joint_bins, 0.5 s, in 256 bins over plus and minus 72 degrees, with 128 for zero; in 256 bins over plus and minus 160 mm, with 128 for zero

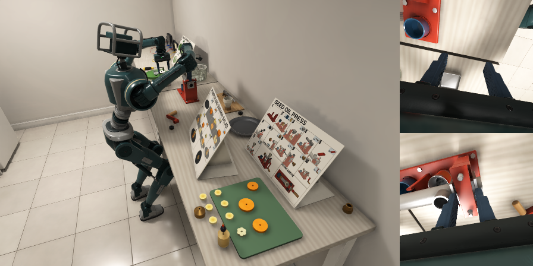R joints 120 15 -102 86 -61 89 79, 448 -23 171, 0 0 -100, -20 -98 0, 30. L joints 120 51 -88 119 118 -102 -30, 345 186 193, 0 0 -100, -98 20 0, 62. Torso joints 300. Base. Camera -256 -1481 785, 38 74 -55, 87 -49 -5

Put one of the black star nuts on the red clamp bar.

131 127 130 124 130 132 127 70 128 128 128 128 128 128 128 143 128 128 128 128
